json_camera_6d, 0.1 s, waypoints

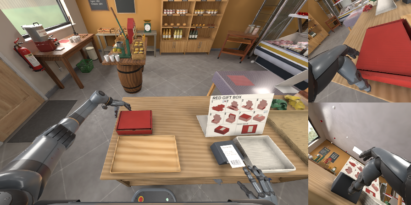R 425 355 485, -13 -43 89, -5 -89 -44, 96, tips 17 -13 122, 29 106 123, 6 108 124, -18 107 121. L -244 81 811, 12 80 58, -81 42 -41, 96, tips 17 13 122, 29 -106 123, 6 -107 124, -18 -107 121. Base. Head 0 46. Camera 1522, 0 -70 -72
{"right": {"position": [0.425, 0.355, 0.485], "rotation": [-0.990, 0.106, -0.095, -0.053, -0.895, -0.443], "gripper": 0.096, "thumb": [0.017, -0.013, 0.122], "index": [0.029, 0.106, 0.123], "middle": [0.006, 0.108, 0.124], "ring": [-0.018, 0.107, 0.121]}, "left": {"position": [-0.244, 0.081, 0.811], "rotation": [0.571, 0.425, -0.702, -0.812, 0.418, -0.407], "gripper": 0.096, "thumb": [0.017, 0.013, 0.122], "index": [0.029, -0.106, 0.123], "middle": [0.006, -0.107, 0.124], "ring": [-0.018, -0.107, 0.121]}, "base": [0.000, 0.000, 0.000], "head": [-0.001, 0.801]}

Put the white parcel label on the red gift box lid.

{"right": {"position": [0.445, 0.365, 0.497], "rotation": [-0.993, 0.086, -0.075, -0.045, -0.899, -0.436], "gripper": 0.096, "thumb": [0.017, -0.012, 0.122], "index": [0.029, 0.106, 0.124], "middle": [0.006, 0.108, 0.124], "ring": [-0.018, 0.107, 0.121]}, "left": {"position": [-0.244, 0.082, 0.811], "rotation": [0.568, 0.422, -0.707, -0.812, 0.426, -0.398], "gripper": 0.096, "thumb": [0.017, 0.013, 0.122], "index": [0.029, -0.106, 0.124], "middle": [0.006, -0.107, 0.124], "ring": [-0.018, -0.107, 0.121]}, "base": [0.000, 0.000, 0.000], "head": [0.012, 0.800]}
